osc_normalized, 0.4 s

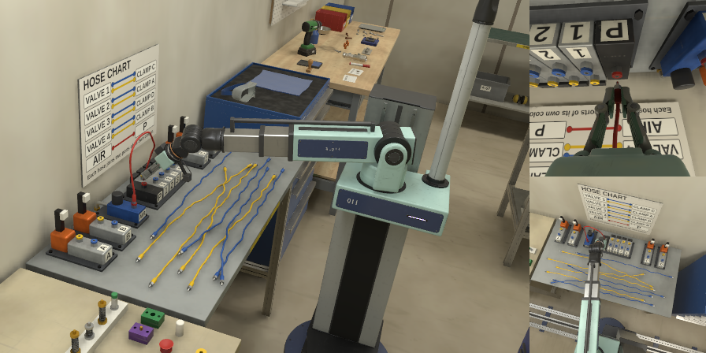R 207 -759 108, 0 -68 -73, 100 0 0, 11. Base. Camera 1712 34 1020, -86 -22 -46, -30 94 12

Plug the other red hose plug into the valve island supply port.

[-0.002, 0.004, -0.076, 0.000, 0.000, 0.000, 1.00, 0.000, 0.000, 0.000]
